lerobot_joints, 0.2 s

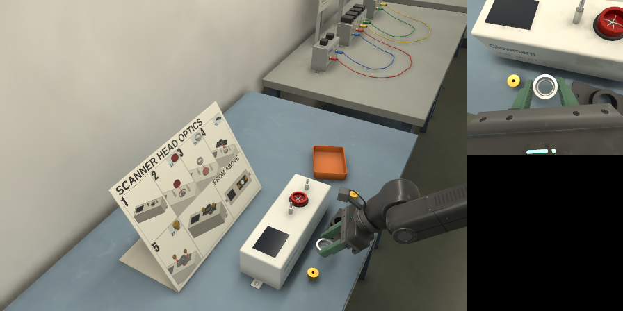R joints -25 21 107 -2 14 2, 541 149 855, 56 25 -79, 41 -91 0, 43. Torso joints 291. Base. Camera 287 805 1666, 50 -61 -62, -79 -62 -3
{"j1.pos": -24.7, "j2.pos": 20.9, "j3.pos": 107.1, "j4.pos": -1.8, "j5.pos": 13.9, "j6.pos": 1.9, "grip.pos": 39, "t1.pos": 290.8, "forward.pos": 0.0, "left.pos": 0.0, "turn_left.pos": 0.0}

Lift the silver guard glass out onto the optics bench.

{"j1.pos": -24.7, "j2.pos": 22.8, "j3.pos": 108.4, "j4.pos": -2.1, "j5.pos": 10.6, "j6.pos": 2.2, "grip.pos": 30, "t1.pos": 290.9, "forward.pos": 0.0, "left.pos": 0.0, "turn_left.pos": 0.0}
